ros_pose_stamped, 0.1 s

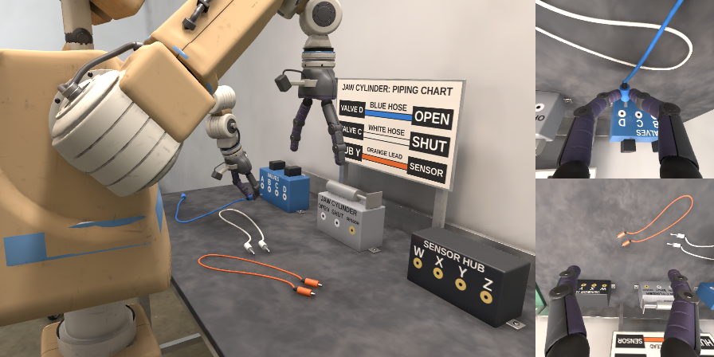R 404 -67 290, 0 0 -100, 0 100 0, 126, tips 0 -74 146, 0 74 147. L 471 348 82, 42 12 -90, -27 96 0, 8, tips 0 13 146, 0 -12 146. Base. Camera -28 -675 426, 46 85 -25, 88 -48 1
right_pose: {position: {x: 0.4043, y: -0.0674, z: 0.2899}, orientation: {x: 0.000, y: -1.000, z: 0.001, w: 0.001}}
right_gripper: {position: 0.1261}
right_thumb: {thumb_x: 0.0000, thumb_y: -0.0744, thumb_z: 0.1461}
right_index: {index_x: 0.0000, index_y: 0.0736, index_z: 0.1467}
left_pose: {position: {x: 0.4712, y: 0.3476, z: 0.0817}, orientation: {x: -0.132, y: 0.966, z: 0.031, w: 0.220}}
left_gripper: {position: 0.0081}
left_thumb: {thumb_x: 0.0000, thumb_y: 0.0130, thumb_z: 0.1455}
left_index: {index_x: 0.0000, index_y: -0.0117, index_z: 0.1462}
base: {forward: 0.0000, left: 0.0000, turn_left: 0.000}

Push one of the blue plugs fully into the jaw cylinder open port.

right_pose: {position: {x: 0.4041, y: -0.0676, z: 0.2900}, orientation: {x: 0.000, y: -1.000, z: 0.000, w: 0.000}}
left_pose: {position: {x: 0.4800, y: 0.3122, z: 0.0796}, orientation: {x: -0.105, y: 0.969, z: 0.024, w: 0.220}}
left_gripper: {position: 0.0000}
left_thumb: {thumb_x: 0.0000, thumb_y: 0.0025, thumb_z: 0.1412}
left_index: {index_x: 0.0000, index_y: 0.0037, index_z: 0.1397}
base: {forward: 0.0002, left: -0.0001, turn_left: 0.000}
